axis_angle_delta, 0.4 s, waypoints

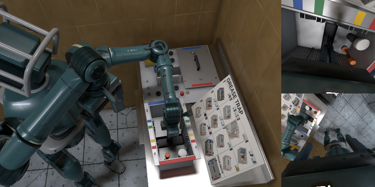R 351 29 562, 0 0 -100, 0 -100 0, 110. L 443 253 113, 0 0 -100, 68 -73 0, 7. Base. Camera 657 -166 1144, -37 42 -83, 82 57 -7

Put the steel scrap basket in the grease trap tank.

right position: 0.0 0.0 0.0
left position: 0.0 0.0 0.0; gripper: 1.9
base: 0.0 0.0 0.0
